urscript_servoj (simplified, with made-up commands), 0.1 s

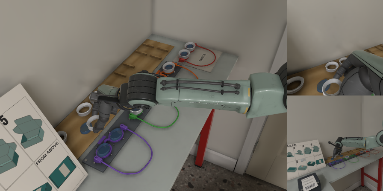R joints -21 4 85 -33 -57 91, 626 129 804, 34 28 -90, 64 -77 0, 26, tips 20 24 149, 20 87 149, 8 53 76, -13 50 68. Torso joints 736. Base. Camera 218 587 1428, 36 -66 -66, -88 -47 0
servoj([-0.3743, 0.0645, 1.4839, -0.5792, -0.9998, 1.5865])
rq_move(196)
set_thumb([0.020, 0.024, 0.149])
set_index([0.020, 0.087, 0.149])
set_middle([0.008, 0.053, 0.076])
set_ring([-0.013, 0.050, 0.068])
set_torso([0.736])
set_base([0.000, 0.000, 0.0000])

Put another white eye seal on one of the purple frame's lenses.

servoj([-0.3993, -0.0087, 1.5677, -0.5915, -1.0265, 1.6111])
rq_move(229)
set_thumb([0.021, 0.032, 0.147])
set_index([0.021, 0.079, 0.148])
set_ring([-0.014, 0.052, 0.067])
set_base([0.000, 0.000, 0.0001])
